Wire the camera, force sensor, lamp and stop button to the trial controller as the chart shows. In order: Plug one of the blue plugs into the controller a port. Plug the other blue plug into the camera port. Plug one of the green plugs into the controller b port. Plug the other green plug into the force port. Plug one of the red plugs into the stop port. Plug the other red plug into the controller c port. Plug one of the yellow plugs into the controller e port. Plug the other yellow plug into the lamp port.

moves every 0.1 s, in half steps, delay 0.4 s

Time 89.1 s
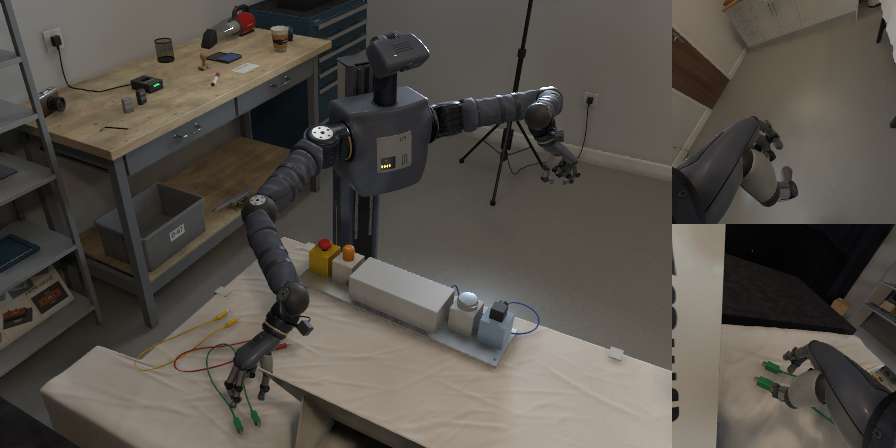C533 R456750472502594466412486455039t521538625i522601626m504583625r490540566l479539560e452699576 L661708630490598484402488486016t517475607i517431608m506457574r490460566l479461559e670675707

Ri500504499
Ri500507498
hold
hold
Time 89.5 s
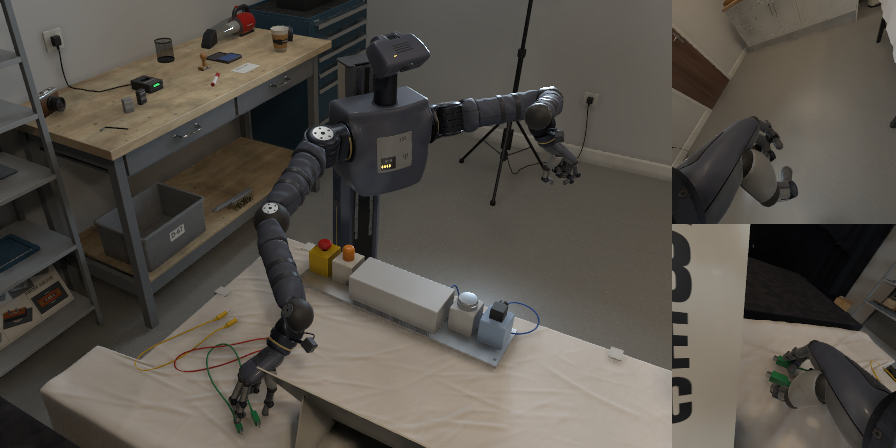C533 R458758468502594466411486456039t521538625i522601626m504583625r490540566l479539560e459702573 L661708630490598484402488486016t517475607i517431608m506457574r490460566l479461559e670675707

Ri500503499
Ri500503498
Ri500504498
Rt494503500i501493502m502495500
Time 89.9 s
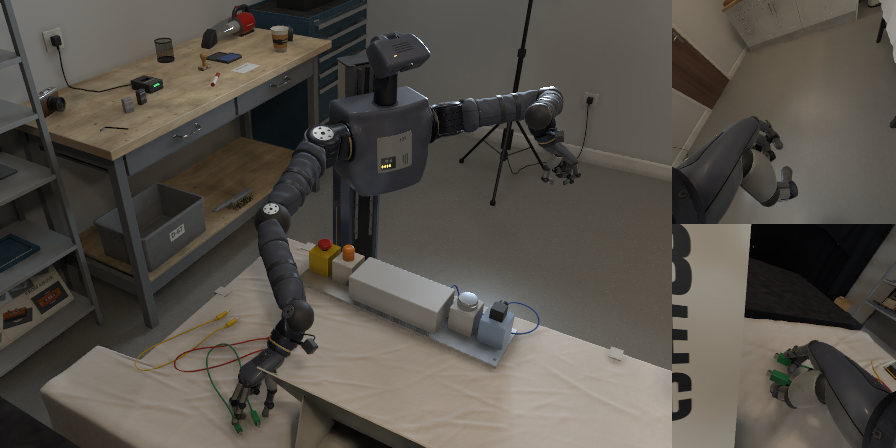C533 R458758469502594466411486456042t521538625i522608624m504583625r490540566l479539560e459702573 L661708630490598484402488486016t517475607i517431608m506457574r490460566l479461559e670675707

Ri501496502
Rm502495500
Rt498503500m501495500
Rm500495500
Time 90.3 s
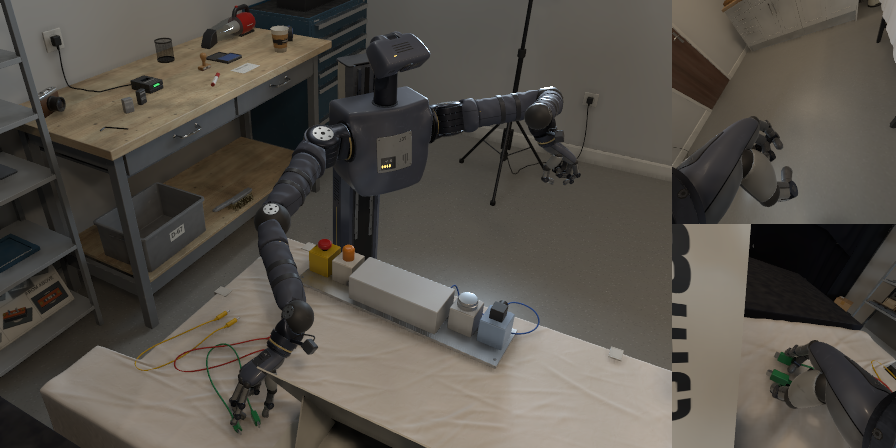C533 R458758469502594466412486456043t521538625i523609623m504583625r490540566l479539560e459702573 L661708630490598484402488486016t517475607i517431608m506457574r490460566l479461559e670675707

Rm500495500
Rm500495500
Rm500495500
Rm500495500
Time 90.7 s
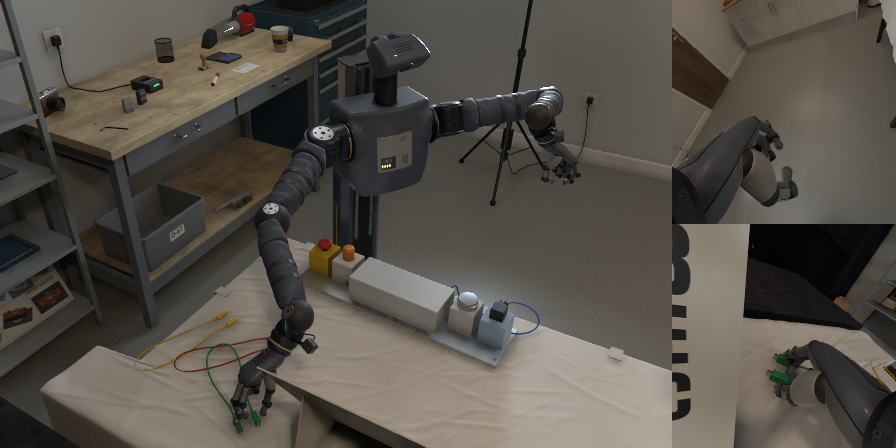C533 R458758469502594466411486456035t515541625i524605625m506577625r490540566l479539560e459702573 L661708630490598484402488486016t517475607i517431608m506457574r490460566l479461559e670675707

Rt500499500m500495500
Rt500499499i500499500m500500499
Rt501512495i500493502m500495498r500500499l500500499
Rt503526488i499486504m500490496r500500497l500500497
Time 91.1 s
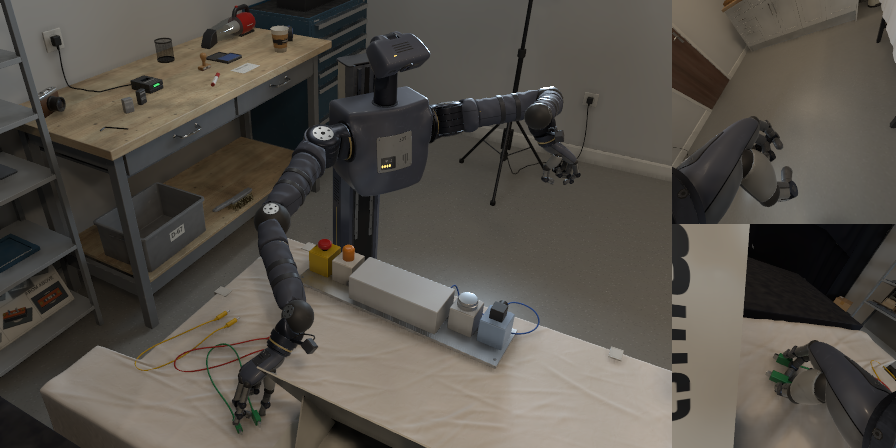C533 R458758469502594466411486456030t515543625i524605625m506571625r490540566l479539560e459702573 L661708630490598484402488486016t517475607i517431608m506457574r490460566l479461559e670675707

Rt504533481i499481503m499483493
Rt502527484i499482503m499481492r500500497
Rt499520488m500478490r500500497l501501498
Rt495515491m501477490l501501498
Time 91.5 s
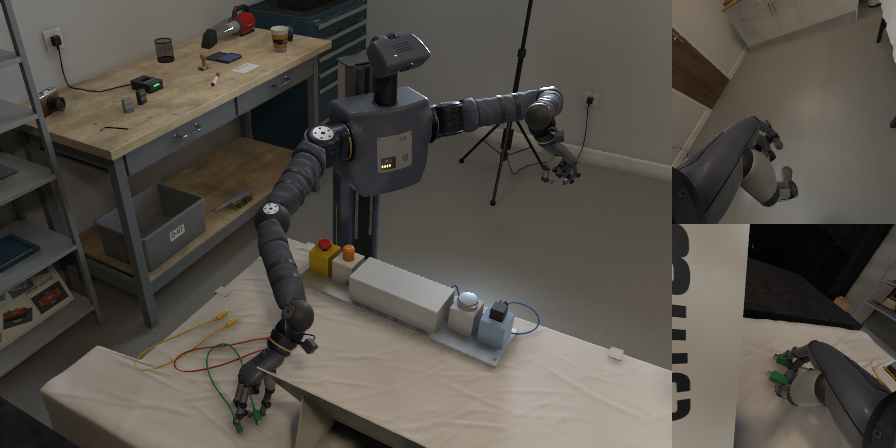C533 R458758469502594466411486456027t515543624i524602625m506568625r490540566l479539559e459702573 L661708630490598484402488486016t517475607i517431608m506457574r490460566l479461559e670675707

Rt492513492m501479490r500500497l501501498
Rt490513492i499489501r500500497l500500498
hold
Rt488513492i500490501m500482491r500501497l500500498
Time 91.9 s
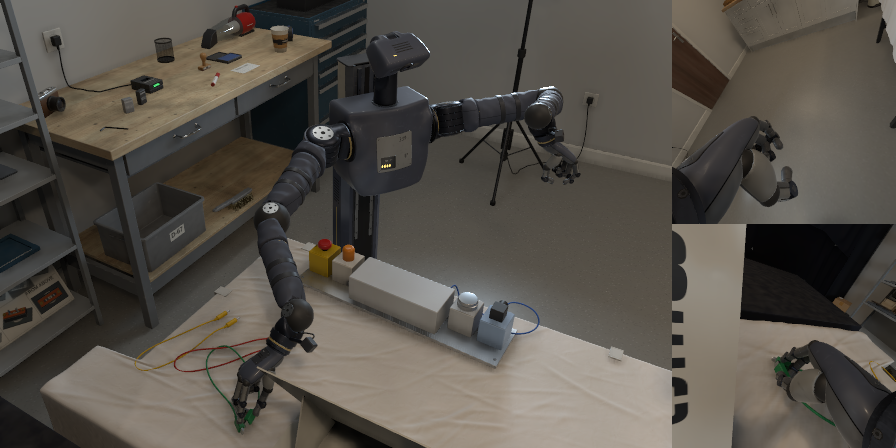C533 R457757469501594465411485456009t523557619i524594628m504568625r490540562l479539556e458702573 L661708631490598484402487486016t517475607i517431608m506457574r490460566l479461559e670675707

hold
Rt487513492i500491501l500501498
hold
Rt486512492r500501499
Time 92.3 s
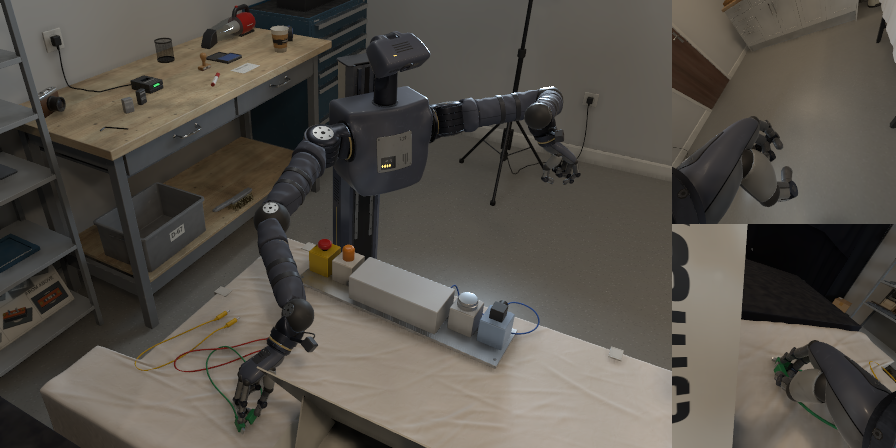C533 R457757469501594465411485456009t524556619i524593628m505566624r490540559l479540554e458702573 L661708631490598484402487486016t517475607i517431608m506457574r490460566l479461559e670675707

R504506501
R507492504
R510486516t486513492i500493501m501481491r499501499l500501499
R513490532i500497501
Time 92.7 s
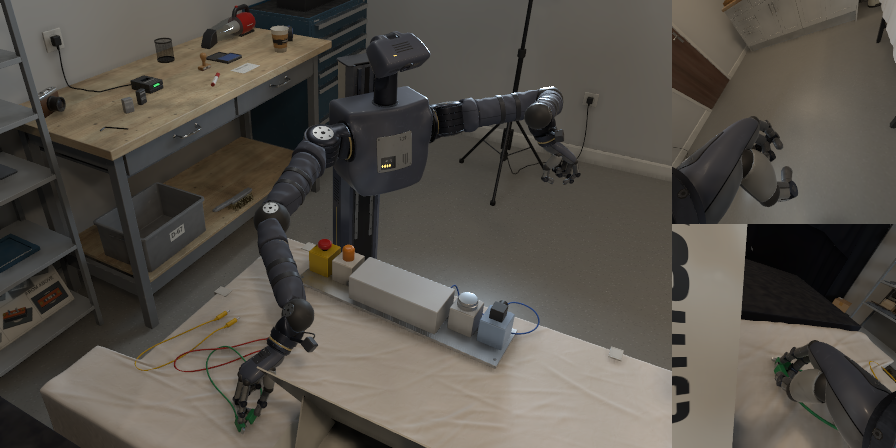C533 R457757469501594465411485456009t523556619i524593628m505566624r490541557l478541552e458702573 L661708631490598484402487486016t517475607i517431608m506457574r490460566l479461559e670675707

R516498541t485508495i500503500m501484492
R517504539t485506496i500504499m501486494r500501500
R514506528t485509494i500502499m501483492
R506506513i498496500m501485493
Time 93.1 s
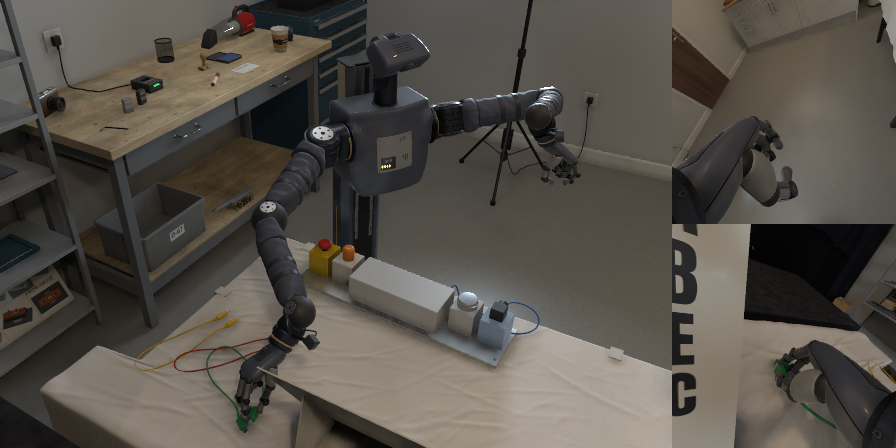C533 R459756470502594466411486456007t523555619i525588628m505566624r490542556l478541551e456701574 L661708630490598484402488486016t517475607i517431608m506457574r490460566l479461559e670675707

Rt488504498i499502500m501489495r500501499
Rt490501499i499507499m501491496
hold
Ri500506499m501490496
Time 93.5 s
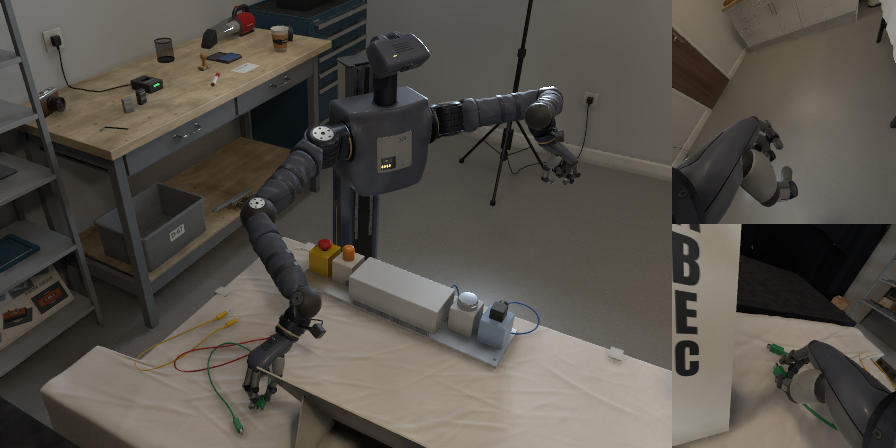C533 R462756478502594466411486456010t521553620i525589629m505566625r490543556l478542550e449700577 L661708630490598484402488486016t517475607i517431608m506457574r490460566l479461559e670675707

Rt494507497m500491496
Rm500492497
hold
Rt499509496r500499500
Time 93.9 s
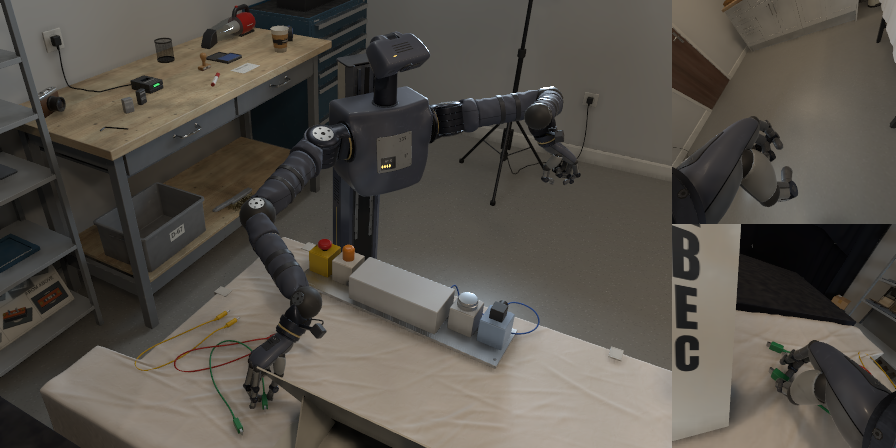C533 R462756478502594467411486456018t516547623i523592628m506568625r490544555l478542550e449700577 L661708630490598484402488486016t517475607i517431608m506457574r490460566l479461559e670675707

hold
hold
R500506500
R500512500
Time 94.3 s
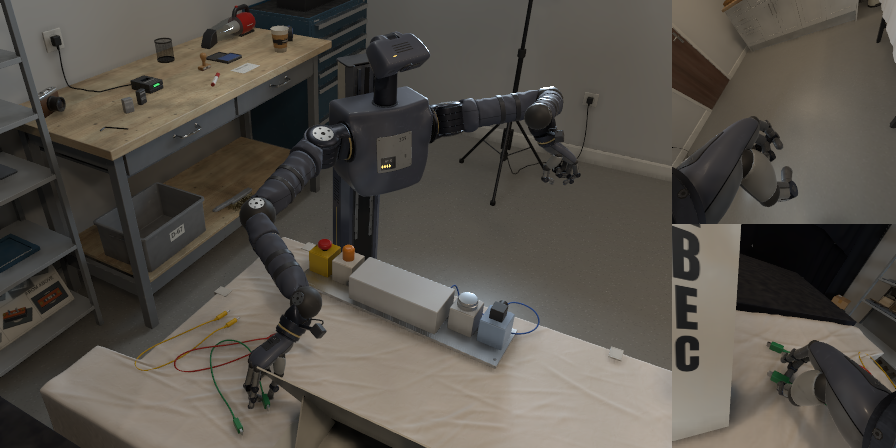C533 R462756478502594467411486456021t513545623i523594628m507568625r490544555l478542550e449700577 L661708630490598484402488486016t517475607i517431608m506457574r490460566l479461559e670675707

R500510500
hold
hold
Rt498488503i498507498m501508500
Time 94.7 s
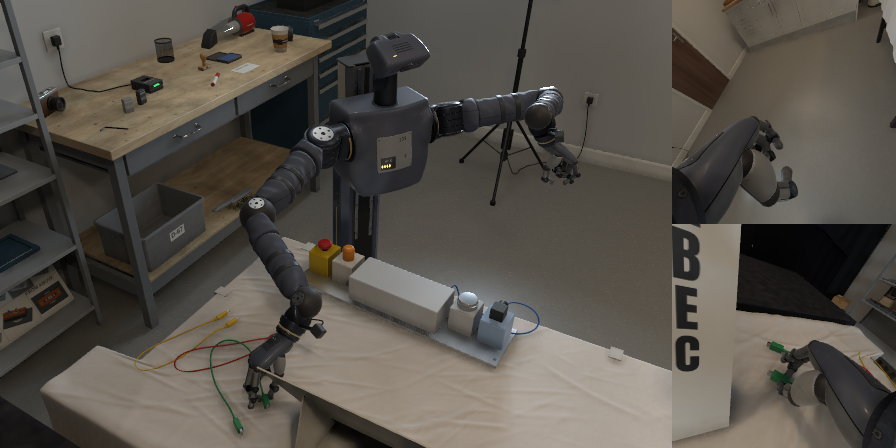C533 R462756478502594467411486456020t513546623i523594628m507568625r490543555l478542550e449701577 L661708630490598484402488486016t517475607i517431608m506457574r490460566l479461559e670675707

Rt495473505m501509500
Rt493465504i499507498m501509499
Rt498486502i500505499m499510500
Rt499498499i500504499m499508500
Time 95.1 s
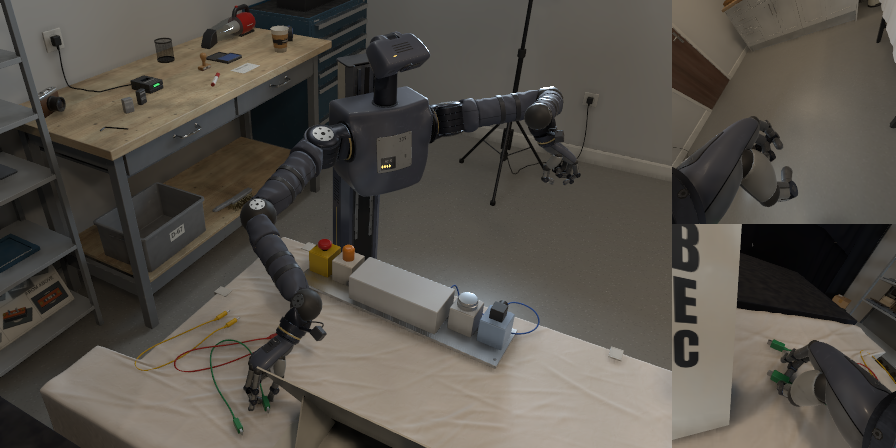C533 R462758478502594467411486456020t513546623i523594628m507568625r490543555l478542550e449701577 L661708630490598484402488486016t517475607i517431608m506457574r490460566l479461559e670675707

Rt499501499m499505501
Ri500499500
Ri500499500
Ri500498500
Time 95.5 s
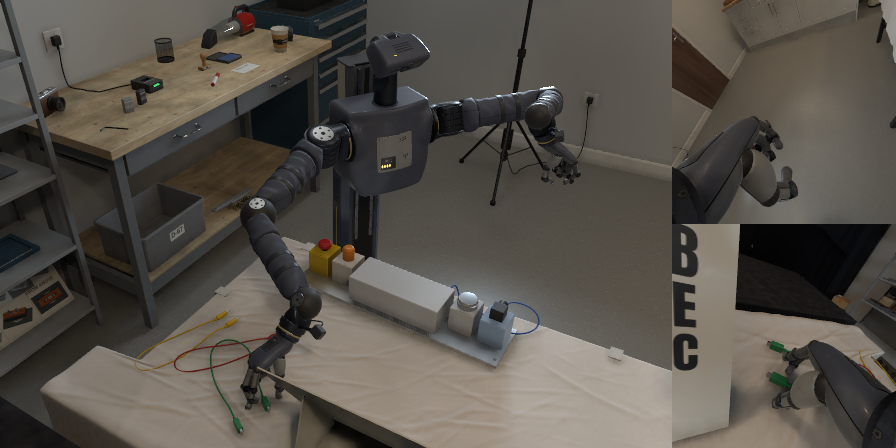C533 R462757478502594466411486456053t509521628i522600626m507578624r490543555l478542550e449701577 L661708630490598484402488486016t517475607i517431608m506457574r490460566l479461559e670675707

Ri500496501
Rt499500500i500494501
Ri500494501
R500504500
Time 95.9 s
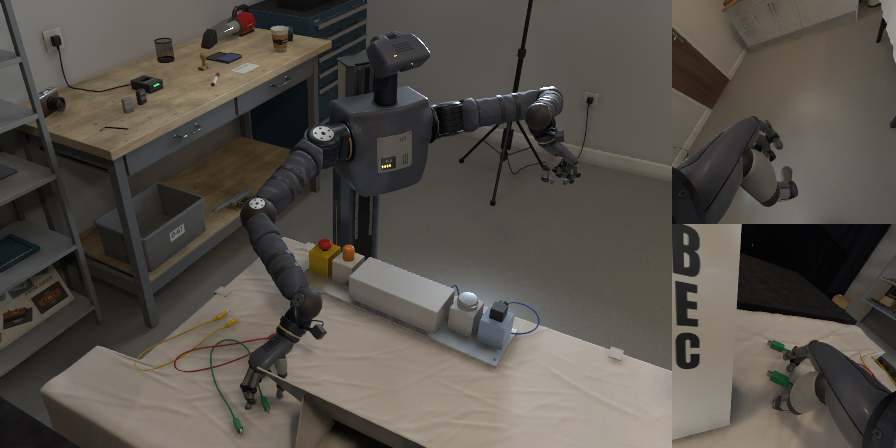C533 R462757478503594467411487456055t509522627i522600626m506583625r490543555l478542550e449701577 L661708630490598484402487486016t517475607i517431608m506457574r490460566l479461559e670675707

R500494500i500497500
R499480502i500497500
R494464511499502502500t499500500i500497500
R488458523499506502500i499496500m499500500
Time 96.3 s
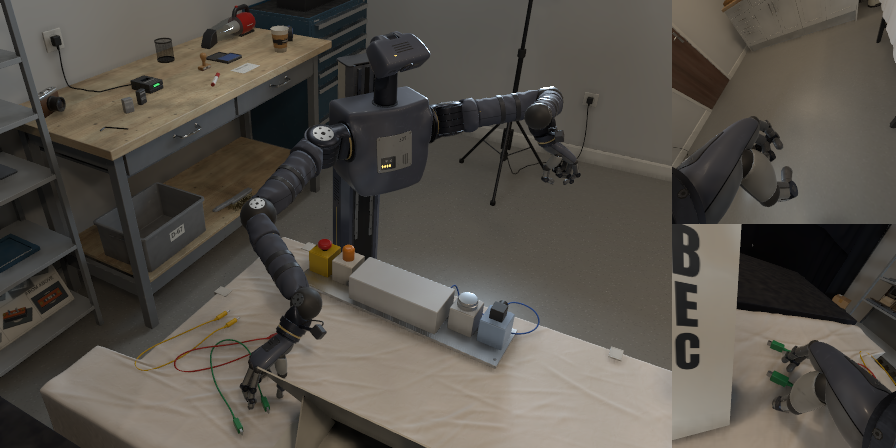C533 R462757478503594467411487456052t509522627i522594627m506583625r490543555l478542550e449701577 L661708630490598484402487486016t517475607i517431608m506457574r490460566l479461559e670675707

R487466527500506500500m498500500
R488478523500506500500i500497500
R494490513i500497499
hold
